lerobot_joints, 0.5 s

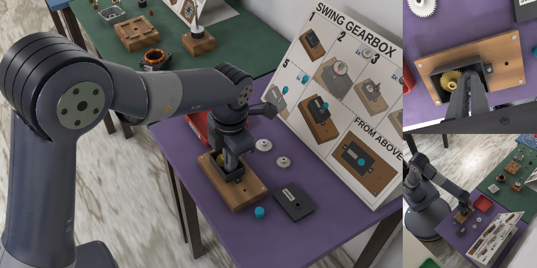R joints -28 35 84 0 61 16, 473 218 888, 0 0 -100, 20 -98 0, 6. Torso joints 430. Camera 296 -266 1564, 15 65 -75, 95 -30 -7
{"j1.pos": -27.6, "j2.pos": 35.1, "j3.pos": 83.7, "j4.pos": 0.2, "j5.pos": 60.8, "j6.pos": 16.0, "grip.pos": 6, "t1.pos": 430.0}

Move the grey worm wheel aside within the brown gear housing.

{"j1.pos": -27.8, "j2.pos": 34.3, "j3.pos": 83.4, "j4.pos": 0.0, "j5.pos": 61.9, "j6.pos": 16.3, "grip.pos": 0, "t1.pos": 430.0}
